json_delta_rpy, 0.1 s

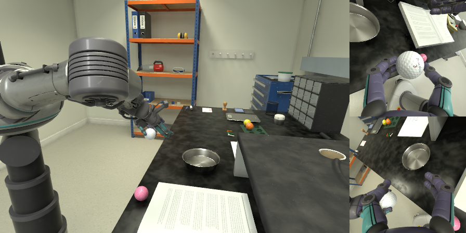R 390 -185 203, 76 15 -63, -15 -91 -40, 53, tips 0 -33 96, 8 32 97, -8 32 97. L 381 -91 150, 1 -81 -59, -87 -30 39, 37, tips 0 28 96, 8 -21 97, -8 -20 97. Camera 65 -697 433, 55 78 -30, 82 -57 2

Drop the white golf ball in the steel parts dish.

{"right": {"position": {"x": 6.3, "y": -0.2, "z": -8.4}, "rotation": {"roll": 2.0, "pitch": 2.8, "yaw": -4.2}}, "left": {"position": {"x": -0.3, "y": 2.1, "z": -7.7}, "rotation": {"roll": 2.8, "pitch": -5.0, "yaw": -1.6}, "grip": 0.27}}
